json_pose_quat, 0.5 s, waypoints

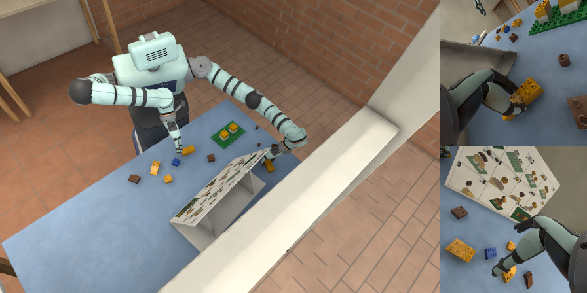R 484 3 145, 0 0 -100, 100 0 0, 81, tips 13 -10 103, 18 89 104, 3 89 105. L 646 391 21, 0 0 -100, 3 100 0, 29, tips 13 -17 105, 17 -58 106, 4 -59 106. Camera 1169 -124 1156, -50 24 -83, 36 93 6
{"right": {"position": [0.484, 0.003, 0.145], "rotation": [0.000, -0.708, -0.707, 0.002], "gripper": 0.081, "thumb": [0.013, -0.010, 0.103], "index": [0.018, 0.089, 0.104], "middle": [0.003, 0.089, 0.105]}, "left": {"position": [0.646, 0.391, 0.021], "rotation": [0.001, -0.013, -1.000, 0.002], "gripper": 0.029, "thumb": [0.013, -0.017, 0.105], "index": [0.017, -0.058, 0.106], "middle": [0.004, -0.059, 0.106]}}

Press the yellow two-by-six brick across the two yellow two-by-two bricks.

{"right": {"rotation": [0.000, -0.708, -0.706, 0.001]}, "left": {"rotation": [-0.001, -0.012, -1.000, -0.001], "gripper": 0.012, "thumb": [0.014, -0.035, 0.100], "index": [0.018, -0.047, 0.102], "middle": [0.004, -0.051, 0.103]}}
